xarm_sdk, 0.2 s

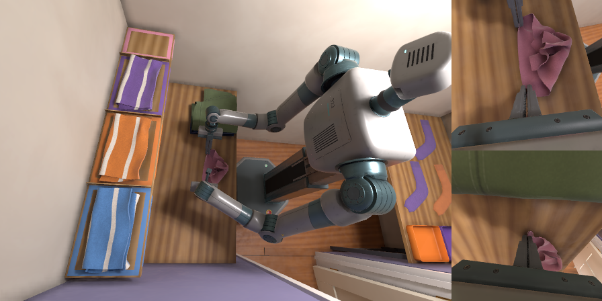R 485 -94 17, 0 45 -90, -100 6 3, 2. L 501 102 16, -5 -29 -95, -100 6 3, 5. Base. Camera 584 338 1202, -16 -35 -92, -98 -1 17
right.set_servo_cartesian([484.9, -94.5, 17.3, 178.2, 26.4, -94.0])
right.set_gripper_position(13)
left.set_servo_cartesian([500.8, 101.6, 16.3, 178.1, -17.2, -93.0])
left.set_gripper_position(33)
base.move(0.0, 0.0, 0.0)

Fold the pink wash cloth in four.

right.set_servo_cartesian([481.1, -95.0, 14.5, 178.1, 26.1, -94.0])
right.set_gripper_position(0)
left.set_servo_cartesian([498.0, 102.1, 13.4, 177.8, -17.0, -92.9])
left.set_gripper_position(44)
base.move(0.0, 0.1, 0.0)
